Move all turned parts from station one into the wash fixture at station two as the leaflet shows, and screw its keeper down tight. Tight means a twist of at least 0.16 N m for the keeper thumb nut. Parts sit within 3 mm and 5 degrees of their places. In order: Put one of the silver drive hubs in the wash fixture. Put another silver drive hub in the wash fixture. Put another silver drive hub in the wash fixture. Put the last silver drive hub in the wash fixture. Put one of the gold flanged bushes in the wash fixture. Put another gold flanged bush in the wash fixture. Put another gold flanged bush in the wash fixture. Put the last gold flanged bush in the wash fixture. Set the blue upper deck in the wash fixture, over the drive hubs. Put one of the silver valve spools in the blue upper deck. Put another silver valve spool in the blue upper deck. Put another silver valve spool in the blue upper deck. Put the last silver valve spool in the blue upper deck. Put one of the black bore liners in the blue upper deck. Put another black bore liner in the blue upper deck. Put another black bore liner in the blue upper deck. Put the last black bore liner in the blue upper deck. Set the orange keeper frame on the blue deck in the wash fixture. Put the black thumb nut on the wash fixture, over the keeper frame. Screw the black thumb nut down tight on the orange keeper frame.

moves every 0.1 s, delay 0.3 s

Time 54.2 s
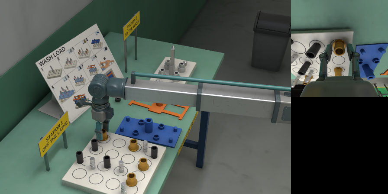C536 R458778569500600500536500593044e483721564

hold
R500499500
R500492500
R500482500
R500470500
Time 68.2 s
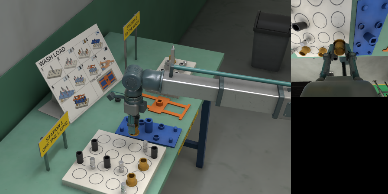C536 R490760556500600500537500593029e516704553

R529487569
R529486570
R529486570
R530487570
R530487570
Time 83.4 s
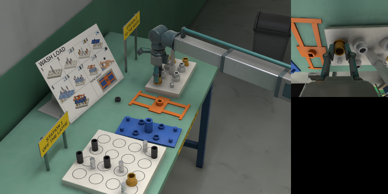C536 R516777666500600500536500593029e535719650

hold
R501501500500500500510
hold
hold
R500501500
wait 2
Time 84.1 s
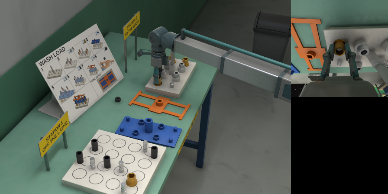C536 R516778666500600500536500593030e536721650

R500495500
R500486500
R500477497
R499472492
R496474480
R493480463
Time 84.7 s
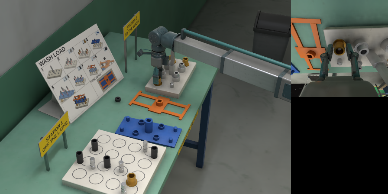C536 R516777666500600500536500593039e536720650

R490487446
R488493433
R487495427
R486496424
R486496423500500500505
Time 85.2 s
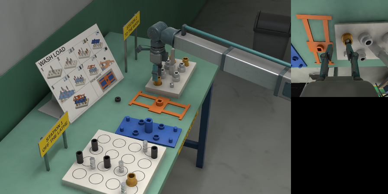C536 R514768656500600500536500593039e535712641

R485497423
R486497423
R486497423
R486497423
R486497423
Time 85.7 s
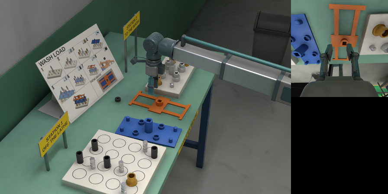C536 R509766627500600501536499593044e531711614

R486497423
R486497423
R486497423
R486497423
R486497423
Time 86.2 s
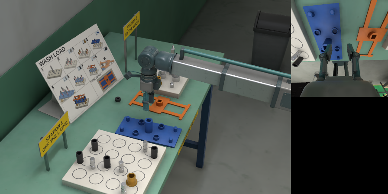C536 R504765596500600501536499593044e527710587

R486497423
R486497423
R486497423
R486497423
R486497423
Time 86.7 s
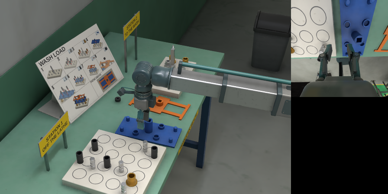C536 R499764566500600501536499593044e523709560

R486497423
R486497423
R487498427
R488500432
R490504446
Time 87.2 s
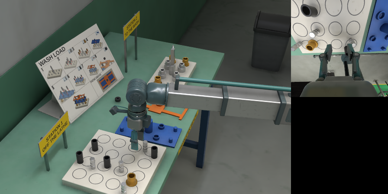C536 R494763536500600501536499593044e518708534

R493509462
R496510479
R499508490
R500504496499500500500
hold
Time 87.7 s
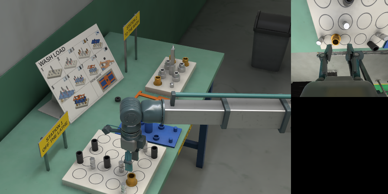C536 R489763511500600501536499593044e514708512

hold
hold
R500509501
R500517502
R500527502
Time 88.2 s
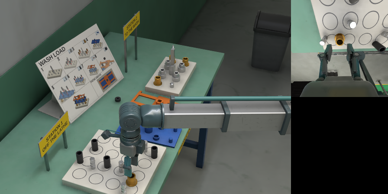C536 R489765508500600500536500593044e514710510

R499531501
R499529500
R500523500
R500513500
hold
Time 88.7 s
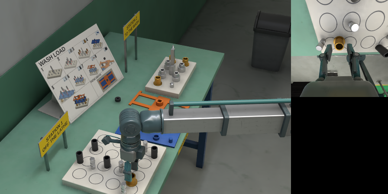C536 R489773509500600500536500593044e514716511

hold
R500501500500500500460
R500501500500500500460
R500500500500500500460
R500500500500500500462
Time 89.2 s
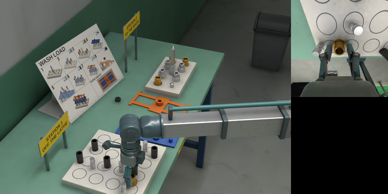C536 R489778509500600500536500593044e514721511

hold
hold
R500498500
R500491500
R500481500
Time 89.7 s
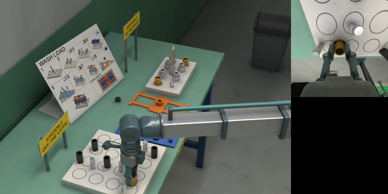C536 R489778509500600500536500593029e514721511

R500468500
R500459500
R500460500
R501469500
R500481500
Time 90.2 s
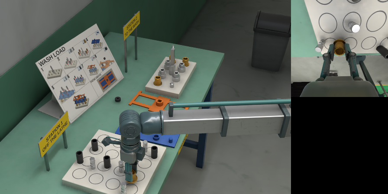C536 R489772509500600500536500593029e514717511

hold
R500496500
hold
hold
hold
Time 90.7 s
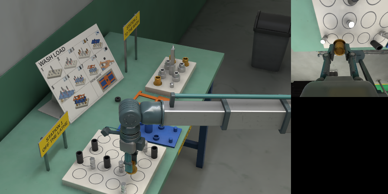C536 R489762509500600500536500593029e514707511

R501494505
R504489512
R509488528
R514491544
R518496558
R520500567
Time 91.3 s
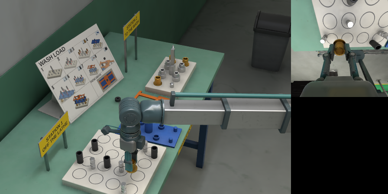C536 R489761510500600500536500593029e514706512

R522502571
R522502573
R523502574
R523502574
R523502574
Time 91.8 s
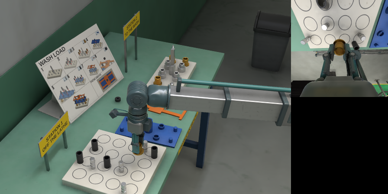C536 R495759531500600500536500593029e520704531

R523502574
R523502574
R523502574
R523502574
R522502574
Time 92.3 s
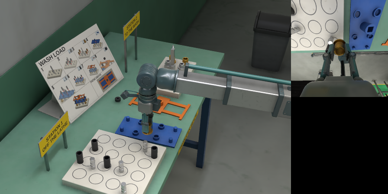C536 R503760558500600500536500593029e529705556

R522502574
R523502573
R523502573
R523502574
R523502574
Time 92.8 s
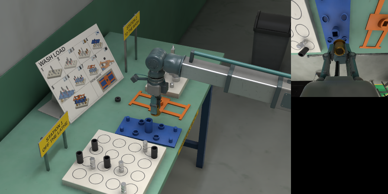C536 R512761590500600500536500593029e536706582

R523503574
R523502574
R523502574
R522502574
R522504573
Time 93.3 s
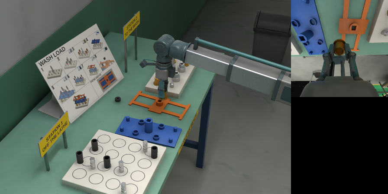C536 R520762616500600500536500593029e543707607

R521508567
R519514559
R513521542
R508526526
R504524512
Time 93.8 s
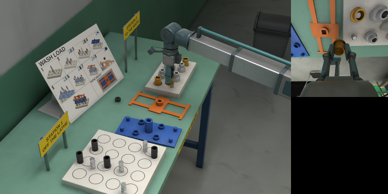C536 R529764648500600500536500593029e549708633

R502520505
R501517502
R500515501
R500514500
R500512500
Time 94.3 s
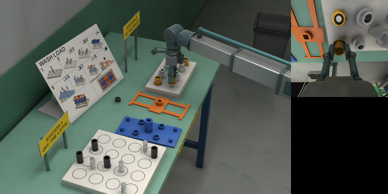C536 R533773659500600500536500593029e552716643

R500508500
hold
hold
R500501500
hold
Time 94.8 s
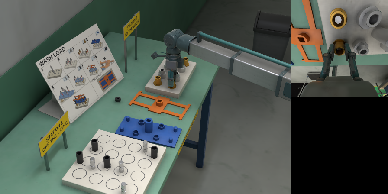C536 R533778659500600500536500593029e552721643

hold
R500501500500500500510
hold
hold
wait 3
R500495500
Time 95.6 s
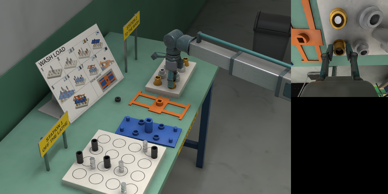C536 R533778659500600500536500593036e552721643

R500487500
R499479498
R498473494
R495474487500504500500
R491480476500510500500
R487488467500516500500
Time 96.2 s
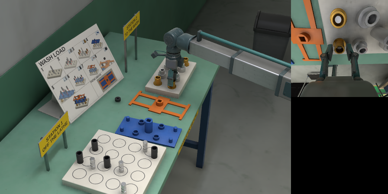C536 R533776659500600500536500593039e552718643

R485494462500521500500
R484496461500524500509
R484497460500525500500
R484498460500526500500
R484498459500526500500
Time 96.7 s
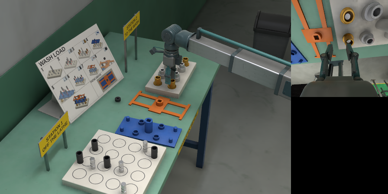C536 R530768652500600500546500589039e549712635

R484498460500526501500
R484498459499525501500
R484499460499525501500
R484499459499525500500
R484499460500526500500
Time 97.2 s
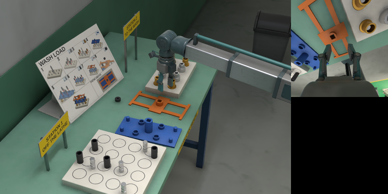C536 R523767634500600501576500565048e544711620

R484498459500526500500
R484498460500526500500
R484498460500525500500
R484499459499525500500
R484499459499526500500
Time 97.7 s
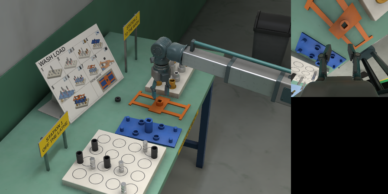C536 R517767618500600500594500535048e539711606

R484499459499526500500
R484498460500526500500
R484499460500524500500
R485502461500522500500
R487506466500517500500
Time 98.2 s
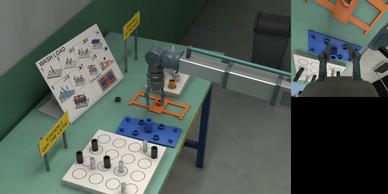C536 R511766602500600500600500501048e534710592

R490510475
R494510485
R497507493
R499504497
hold
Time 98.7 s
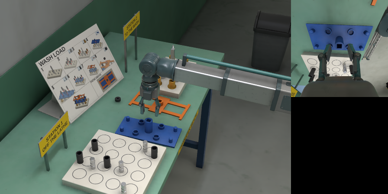C536 R505767588500600500596500474048e529711580

hold
hold
R500508500
R500517500
R500527500
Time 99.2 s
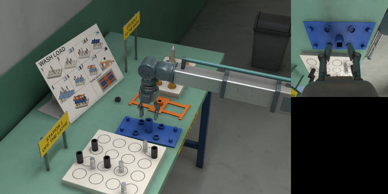C536 R505769586500600500596500473048e528713578

R500532500
R500528500
R500522500
R500513500
hold
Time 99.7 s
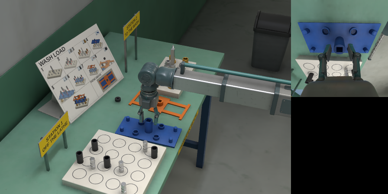C536 R505777586500600500596500473048e528719578

hold
R500501500500501500460
R500501500500501500460
R500500500500500500460
R500500500500500500460
